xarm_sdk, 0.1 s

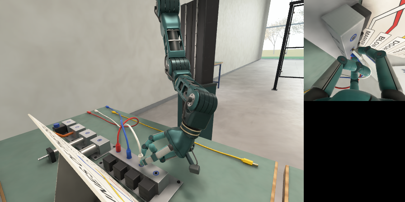R 388 357 69, 79 -35 -50, 49 -14 86, 30, tips 0 30 107, 17 10 153, -17 10 153. Base. Camera 540 733 387, -41 -86 -30, -89 44 -4
arm.set_servo_cartesian([387.5, 357.2, 68.9, 120.3, 3.4, 68.2])
arm.set_gripper_position(172)
arm.move_thumb(0.0, 29.6, 106.7)
arm.move_index(17.3, 10.0, 152.5)
arm.move_middle(-17.4, 10.0, 152.7)
base.move(0.0, 0.0, 0.0)

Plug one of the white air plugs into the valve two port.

arm.set_servo_cartesian([391.1, 356.5, 79.1, 120.3, 1.3, 66.4])
arm.set_gripper_position(171)
arm.move_thumb(0.0, 29.5, 106.8)
arm.move_index(17.5, 10.2, 152.6)
arm.move_middle(-17.5, 10.1, 152.4)
base.move(-0.1, 0.0, 0.0)
